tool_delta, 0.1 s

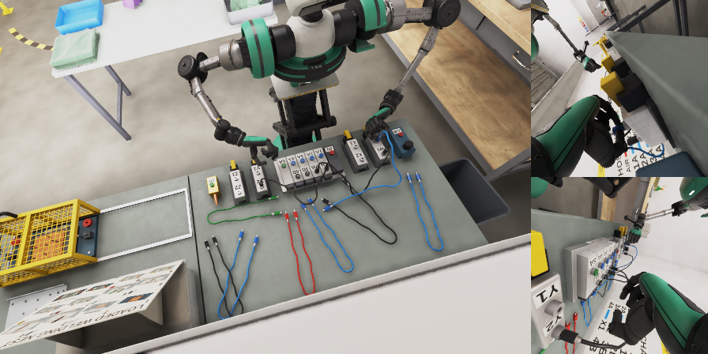R -60 850 492, 44 46 -77, 87 0 50, 11, tips 18 29 106, 17 65 107, 7 43 74, -10 40 66, -21 39 59. L 391 914 619, 7 11 -99, 99 6 8, 2, tips 17 -35 107, 18 -58 108, 6 -45 63, -10 -43 56, -22 -42 51. Base. Camera 992, -8 89 45, 100 9 0

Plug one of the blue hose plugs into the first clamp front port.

R500500499500500500501t500499500i500500500m500500500r500500500l501500499 L496500500500499500499t503482490i504516489m500501501r500500499l501501501 B500500500
